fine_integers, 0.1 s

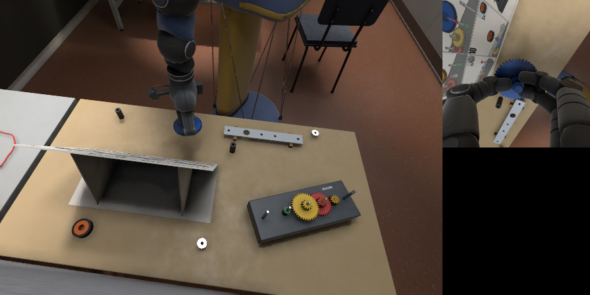R 153 -771 942, 0 0 -100, -77 64 0, 9, tips 0 -18 158, 15 13 160, -15 14 160. Base. Camera 465 -1059 1472, -29 45 -85, 80 59 4
15265,-77069,94190,13303,-28427,2,893,0,-1773,15795,1517,1325,16019,-1517,1415,16038,0,0,0

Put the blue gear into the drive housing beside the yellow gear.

19372,-75130,94652,13179,-28484,-16,0,0,-1298,15612,1517,865,15803,-1517,841,15746,0,2,3
